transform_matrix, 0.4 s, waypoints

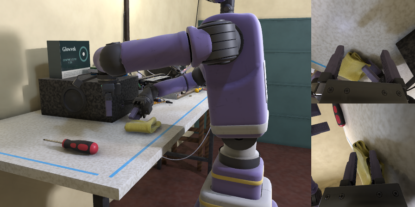R 374 -16 27, -2 92 -40, 1 -40 -92, 21. L 429 52 73, 0 0 -100, 57 -82 0, 64. Camera -61 814 298, 38 -90 -22, -92 -39 0
right matrix: 1.000 0.011 -0.020 0.374 0.022 -0.403 0.915 -0.016 0.002 -0.915 -0.403 0.027; gripper: 0.021
left matrix: 0.824 0.566 0.000 0.429 0.566 -0.824 0.005 0.052 0.003 -0.004 -1.000 0.073; gripper: 0.064

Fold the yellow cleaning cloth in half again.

right matrix: 1.000 0.010 -0.020 0.374 0.022 -0.407 0.913 -0.017 0.001 -0.913 -0.407 0.025; gripper: 0.013
